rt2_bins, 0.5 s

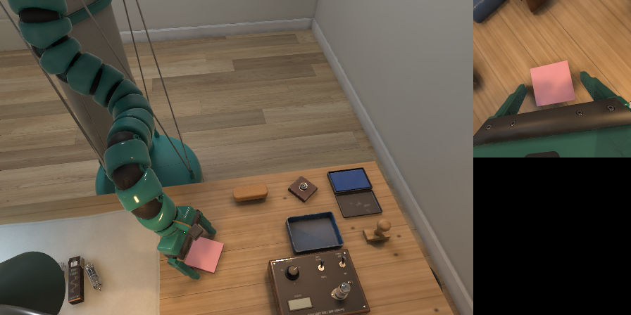R 687 -323 19, 47 17 -87, 33 -94 0, 106. Camera 925 -527 796, -35 50 -79, 81 59 1

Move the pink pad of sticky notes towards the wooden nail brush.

0 128 128 128 127 127 128 94
